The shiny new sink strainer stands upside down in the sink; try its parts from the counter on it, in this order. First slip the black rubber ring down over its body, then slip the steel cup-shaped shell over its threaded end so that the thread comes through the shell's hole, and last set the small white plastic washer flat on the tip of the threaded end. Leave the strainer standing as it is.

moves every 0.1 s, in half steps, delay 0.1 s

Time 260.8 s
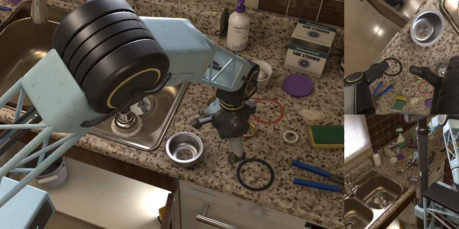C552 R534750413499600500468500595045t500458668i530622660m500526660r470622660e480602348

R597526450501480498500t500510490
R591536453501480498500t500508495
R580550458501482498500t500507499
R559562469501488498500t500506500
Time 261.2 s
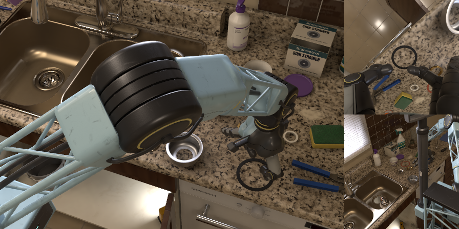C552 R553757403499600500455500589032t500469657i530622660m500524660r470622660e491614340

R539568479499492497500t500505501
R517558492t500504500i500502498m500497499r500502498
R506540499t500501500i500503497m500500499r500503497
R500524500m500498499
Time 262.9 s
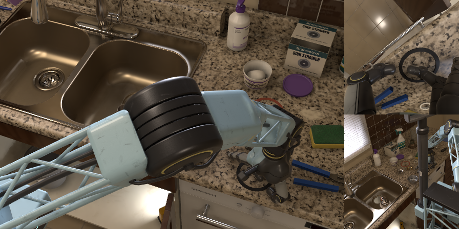C552 R556776399500600500452500588026t500474658i530625657m500523660r470625657e496627341

R500500500
R500504500
R500508500
R501508498
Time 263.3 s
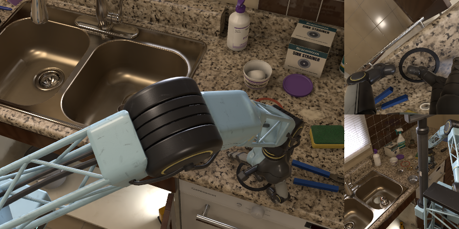C552 R556777399500600500452500588026t500474658i530625657m500523660r470625657e496627341

R501508498
R500508500
R500508500
R500500500
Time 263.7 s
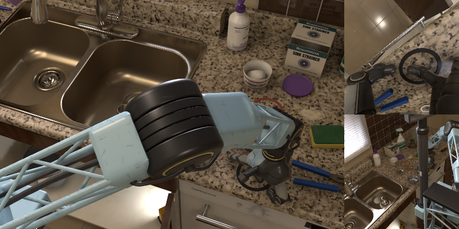C552 R556778399501600500452501588025t500474658i530625657m500523660r470625657e497628342

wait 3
Rm500501500
hold
Rt500502500m500498500
Rt500505500m500495500
hold
Rt500504500m500495500
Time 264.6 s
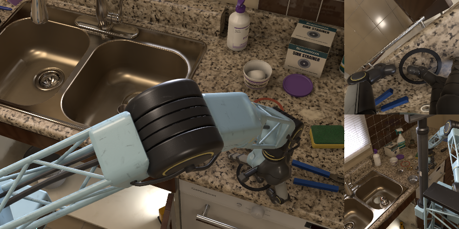C552 R556778399500600500452500588020t500477658i530625657m500521660r470625657e497628342

R498502499t500503500m500495500
Rt500503500m500495500
Rt500503500m500495500
Rt500503500m500495500
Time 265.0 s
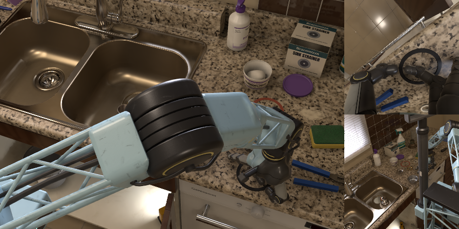C552 R556778399501600500452500588012t500480658i530625657m500516660r470625657e496628342

Rt500504500m500495500
Rt500504500m500496500
Rt500504500m500496500
Rt500499500m500500501
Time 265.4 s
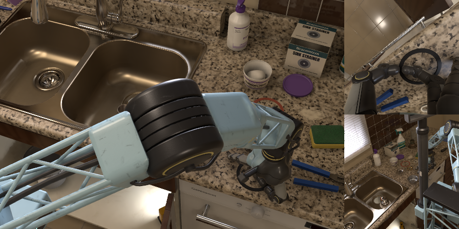C552 R556778399501600500452501588003t500484658i530625657m500510660r470625657e496628342

Rt500501499i500497503m500497498r500497503
R500500500t500502498i500493506m500495497r500493506
R500492500i500493506r500493506
R500482500t500503499i500492506r500492506
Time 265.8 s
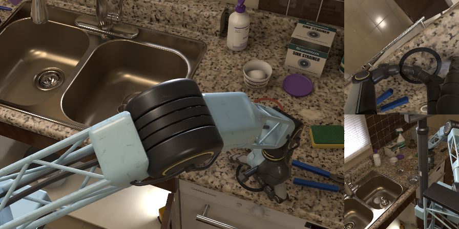C552 R556778399500600500452500588002t500484658i530620661m500510660r470620661e496628341

R500468500i500492506r500492506
R500458500i500492506r500492506
R500448500i500492505r500492505
R496442500i500492505r500492505
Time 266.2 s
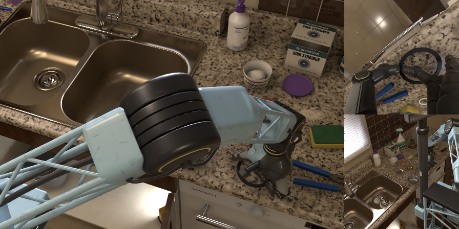C552 R556770399501600500452500588002t500484658i530611668m500510660r470611668e494622340

R489432503499502502500
R474430508499506502500i500493504r500493504
R446444516502512501500
R420464523502516501500
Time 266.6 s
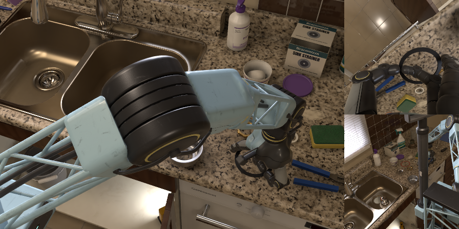C552 R550756401500600500456500590002t500484658i530604672m500510660r470603672e489611339

R403484527499520502500
R397494530499522502500
R392500530499522502500
R392498530500522500500
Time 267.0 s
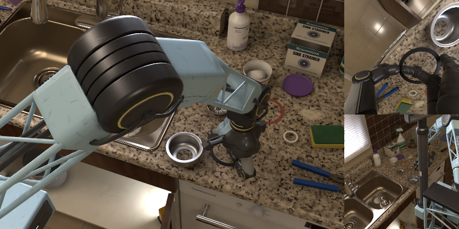C552 R529755407500600500470500595002t500484658i530603672m500509660r470602673e480600346

R392498530500522500500
R392500530499522502500
R393500528499522502500
R392500530499522502500
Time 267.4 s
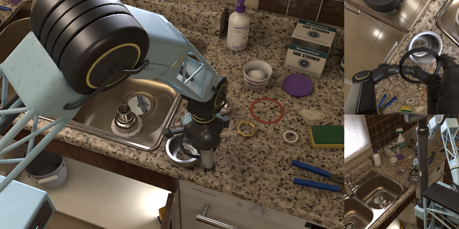C552 R507755413501600500486500599002t500484658i530603672m500509660r470602673e469592356

R394498531499522502500
R392500530499522502500
R393500528499522502500
R392500530500522500500
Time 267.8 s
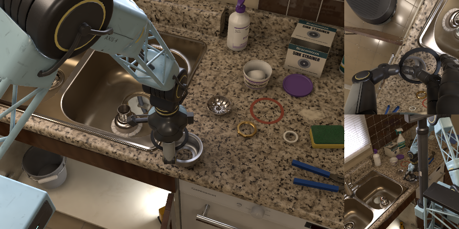C552 R485755419500600500502500600002t500484658i530603672m500509660r470602673e457587366

R394498531500522500500
R392500530499522502500
R394500531499522502500
R394500531500520500500
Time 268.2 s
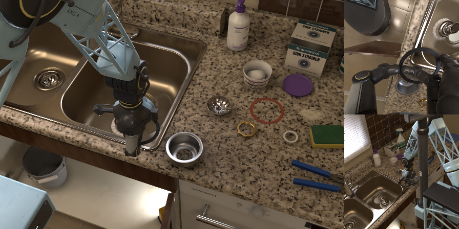C552 R462755425500600500519500598002t500484658i530603672m500509660r470602673e443583376

R394508531500520500500
R399520527500520500500
R416546521500518500500
R438568516500512500500
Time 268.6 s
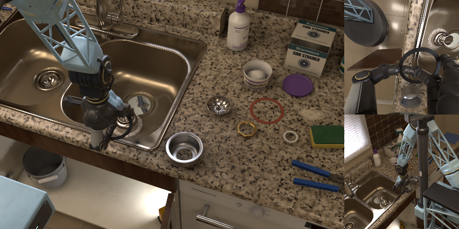C552 R442759431500600500533500595002t500484658i530603672m500509660r470602673e429584388

R466576509499506502500
R485568505
R497548501502502501500
R499530497
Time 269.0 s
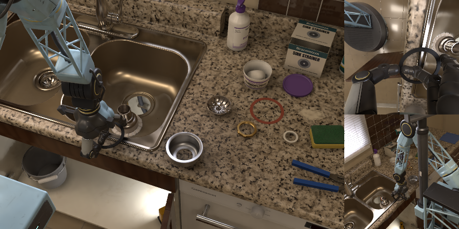C552 R437773433499600499536501593002t500484658i530603672m500509660r470602673e429594399

R500516500
R499510497
hold
R498500499501500498500
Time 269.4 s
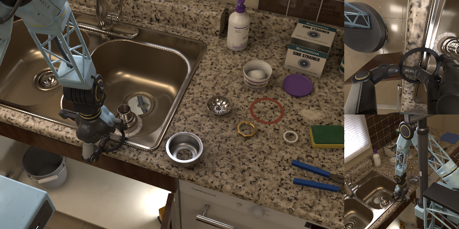C552 R437776432499600500536500593002t500484658i530603672m500509660r470602673e429596400

hold
R500500500
Rt500502499m500497499
Rt500501500i500499500m500499500r500499500
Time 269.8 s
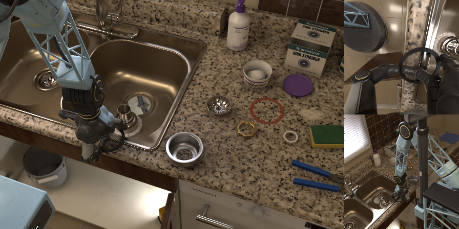C552 R437776433500600500536500593002t500484658i530603672m500509660r470602673e428596400

Rt500499500i500501500m500501500r500501500
Ri500501500r500501500
Rt500498500m500502500
Rt500497500i500505497m500505500r500505497
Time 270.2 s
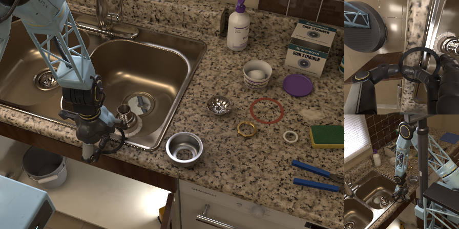C552 R437776433500600500536500593004t500483658i530604672m500510660r470603673e428596400

Rt500494500i500512492m500508500r500512492
Rt500492500i500514491m500510500r500514490
Rt500495499i500513490r500514490
Ri500510492r500511492
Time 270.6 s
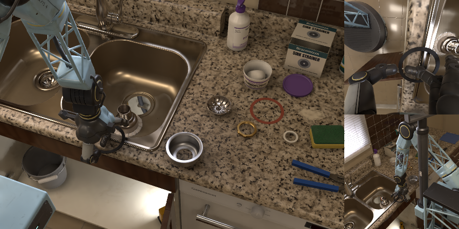C552 R437776433500600500536500593020t500476658i530617663m500520660r470616664e428596400

Ri500507494r500508494
hold
Rt500500501i500502498
Rr500501499
Ri500501499
hold
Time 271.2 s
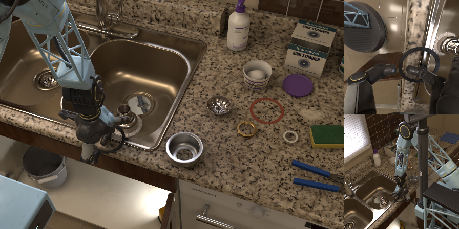C552 R437776433500600500536500593022t500476658i530624657m500521660r470624657e428596400

hold
R500478500t500498500m500502500
R501460506t500495500m500506500
R509462524t500492500m500509500
R515478544t500489501m500511500
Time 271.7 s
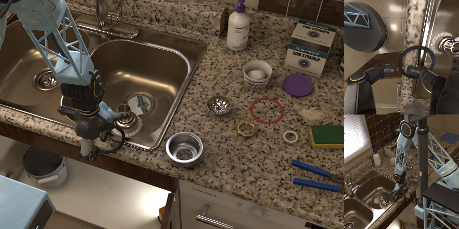C552 R438770434500600501536499593031t500472658i530625657m500526660r470624657e428592397

R518492551t500488505m500512505
R516498543t500488510m500512510
R508500521t500488514m500507512
R502500508t500488513m500506511
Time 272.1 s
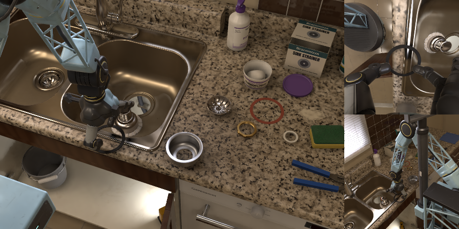C552 R441769443500600500536500593059t500458667i530625657m500541669r470625657e429594398

Rt500489509m500510509
hold
Rt500497501
hold
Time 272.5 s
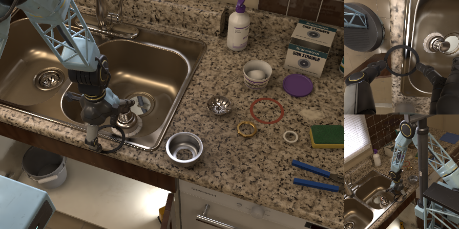C552 R441769443500600500536500593081t500446677i530625657m500550678r470625657e429594398

Rt500499500i500499501m500502500r500499501
Rt500489502i500491507m500511502r500491507
Rt500478503i500479515m500520502r500480514
Rt500467500i500472518m500533500r500476516
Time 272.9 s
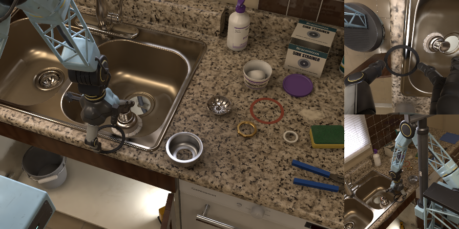C552 R441769443500600500536500593100t500437678i530616664m500561680r470616664e429594398

Rt500471498i500475514m500530498r500475514
Ri500484508
hold
Rt500496498
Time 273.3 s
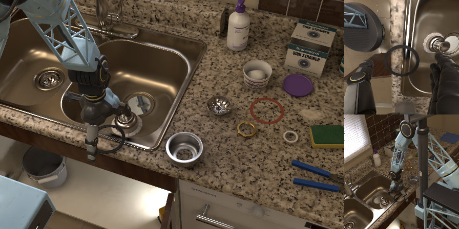C552 R441769443500600500536500593152t500409677i530592678m500591678r470592678e429594398

Rt500498499
R500506500t500502499i500496500m500496500r500496500
R500522500t500506500i500492500m500493500r500492500
R498534499t500509500i500490500m500490500r500490500
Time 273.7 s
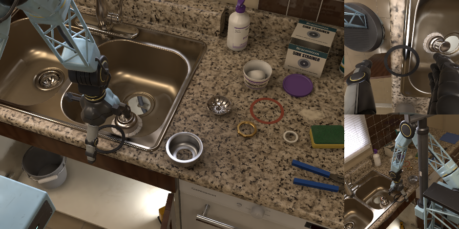C552 R441771443500600500536500593152t500411676i530587678m500587679r470587678e429596399

R499538497t500510500i500490500m500490500r500490500
R500532500t500509500i500490500m500490500r500490500
R501524498t500508500i500496500m500496500r500496500
R500514500i500496500m500497500r500496500
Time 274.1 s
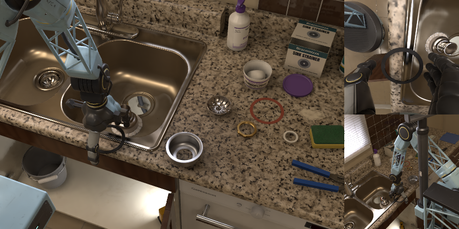C552 R441778443500600500536500593129t500422677i530575678m500575679r470575678e430601403

R500508500t500498500i500499500m500500499r500499500
Rt500505502i500493501m500494501r500493501
Rt500499499i500498500m500499500r500498500
Rt500503499m500499500
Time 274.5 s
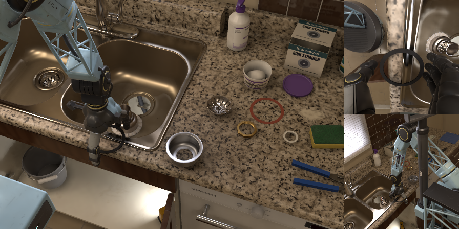C552 R441779443500600500536500593123t500425677i530571679m500572679r470571679e430602404

Rt500507500i500498500m500497500r500498500
Rt500500499i500501499m500501499r500501499
Rt500509500i500488501m500492500r500488501
Rt500508500m500492500
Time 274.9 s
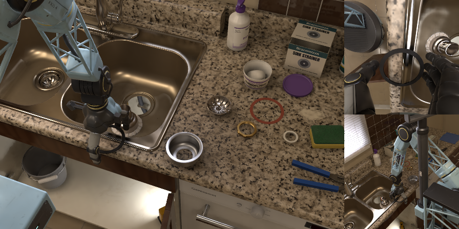C552 R441779443500600500536500593119t500428676i530569678m500570678r470569678e430602404

Rt500509500i500489501m500492500r500489501
Rt500508499i500493499m500494499r500493499
Rt500506499i500495499m500497500r500495499
Ri500496499r500496499
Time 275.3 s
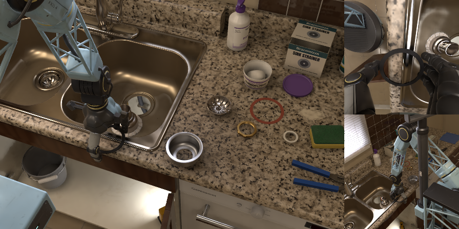C552 R441779443500600500536500593099t500438676i530556679m500561678r470556679e430602404

Rt500501500
hold
hold
hold
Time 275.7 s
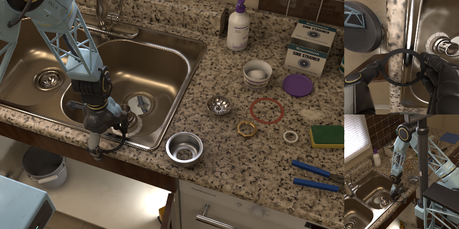C552 R441779443500600500536500593099t500439676i530555678m500561678r470555678e430602404

R501492498
R501482498
R500470500
R500464500
R501454506500496500500
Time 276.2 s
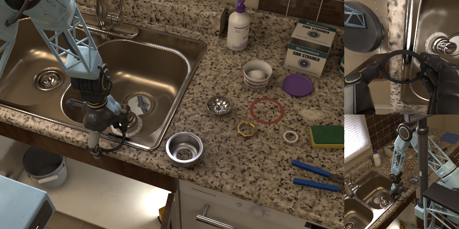C552 R441775443500600500536500593099t500439676i530555678m500561678r470555678e430598401

R503452511500492500500
R503462525500486500500
R505482538499478502500
R508494552499472502500
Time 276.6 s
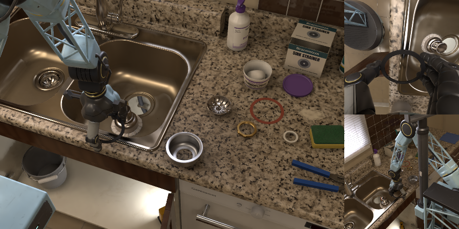C552 R441767447500600501529499596099t500439676i530555678m500561678r470555678e430594397

R510500556500468500500
R510500560500466500500
R508500564500464500500
R512500564500464500500
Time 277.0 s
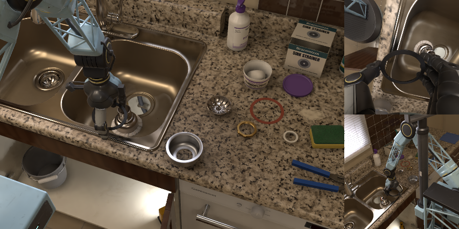C552 R443766459500600500506500600099t500439676i530555678m500561678r470555678e434600400

R512500564501464498500
R510500563503462499500
R508500564502462501500
R510504563502464501500
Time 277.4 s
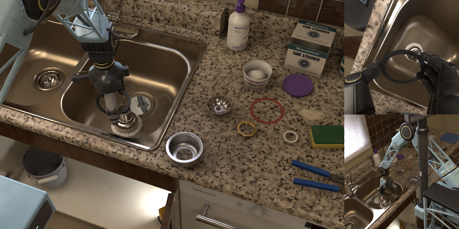C552 R445766472500600500478500598099t500439676i530555678m500561678r470555678e439607403

R512510564501464498500
R509538557501468498500
R505566548502474501500
R505588526502484501500
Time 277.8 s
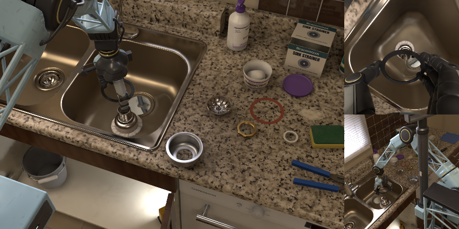C552 R447771485500600499455501589099t500439676i530555678m500561678r470555678e443620408

R504592509
R498582499
R499568497
R498548499
